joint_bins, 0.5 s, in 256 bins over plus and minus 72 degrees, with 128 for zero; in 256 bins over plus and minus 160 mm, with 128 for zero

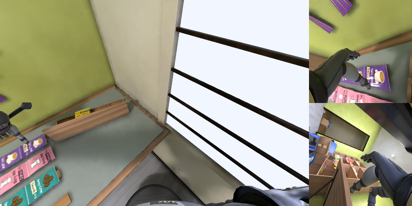R joints -1 14 -87 86 129 -45 155, -10 203 -26, 7 100 0, -94 7 33, 96, tips 15 -12 123, 21 106 124, 4 106 125, -13 107 122, -28 104 102. L joints 93 86 -113 98 45 -72 89, 443 613 94, -9 9 -99, -44 -90 -4, 96, tips 15 11 123, 21 -105 124, 4 -106 126, -12 -106 122, -28 -103 103. Torso joints 736. Base. Head -7 48. Camera 128 -9 606, 66 -8 -74, -12 -99 0

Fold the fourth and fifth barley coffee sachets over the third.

128 128 128 129 128 129 129 255 128 128 128 128 128 128 128 128 128 128 128 128 128 128 128 129 160 127 123 143 175 66 255 128 128 128 128 128 128 128 128 128 128 128 128 128 128 128 126 128 128 128 128 128
